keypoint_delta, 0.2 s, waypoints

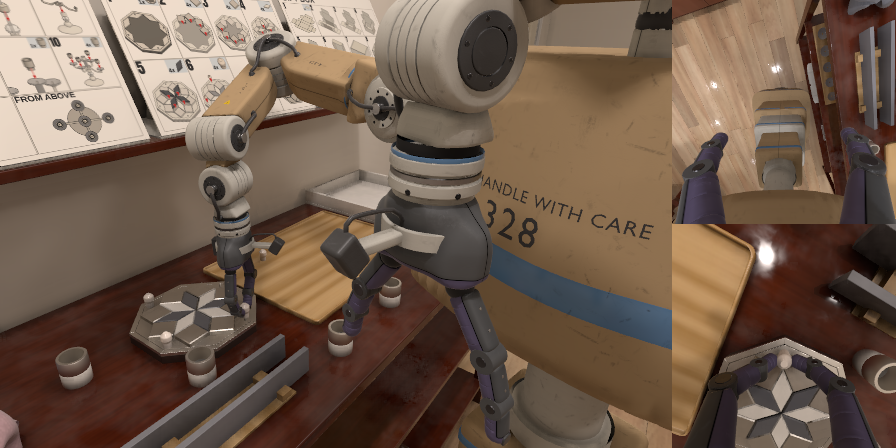R -163 461 682, 5 100 -1, -21 0 -98, 13, tips 0 -15 146, 0 15 147. L 66 244 279, 0 100 0, -64 0 77, 126, tips 0 75 146, 0 -74 147. Base. Camera 1276, 0 40 92, 100 -1 0

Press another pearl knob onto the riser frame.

R499501500498500487503500512t500508497i500490497 L500500500500500500500500500 B500500500
